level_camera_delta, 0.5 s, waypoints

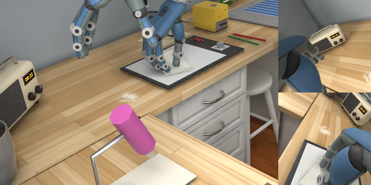R 49 569 1254, 8 100 2, -86 8 -51, 21, tips 26 51 198, 37 97 199, 7 99 200, -22 99 194. L -96 357 952, 0 100 0, 100 0 -8, 154, tips 27 17 196, 37 -167 198, 7 -168 200, -22 -169 194. Camera 1368, -5 47 88, 99 11 0

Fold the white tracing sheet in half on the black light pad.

R502492498500514498499i500501500m500499500r500501500 L500500500500500500500i500500500m500500500
